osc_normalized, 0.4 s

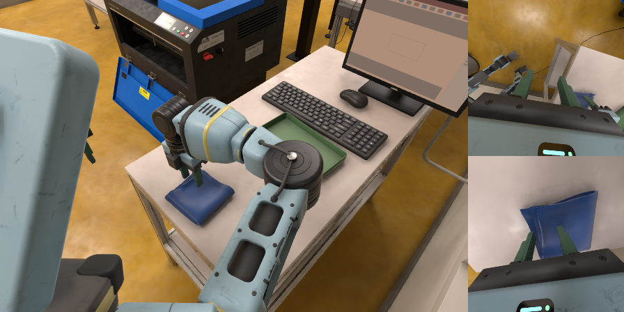R 553 -194 42, -8 -10 -99, -61 -78 13, 44. L 499 51 161, 0 1 -100, 74 -67 0, 49. Camera 90 -320 663, 66 1 -75, 1 -100 -1

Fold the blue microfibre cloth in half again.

[-0.006, -0.006, -0.067, 0.000, 0.000, 0.000, 0.20, 0.000, 0.000, 0.000, 0.000, 0.000, 0.000, 0.11]
